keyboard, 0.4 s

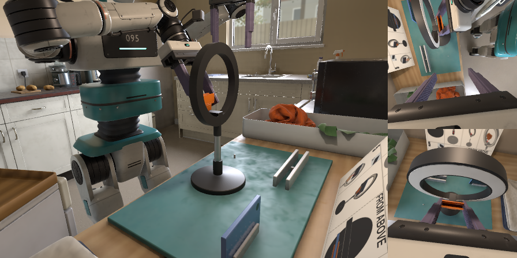R 28 113 610, 40 87 -30, -59 0 -81, 59. L 116 -33 779, 0 100 0, -81 0 59, 100. Base. Camera 1161, -1 29 96, 100 4 0

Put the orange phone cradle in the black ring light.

R> r2 x10
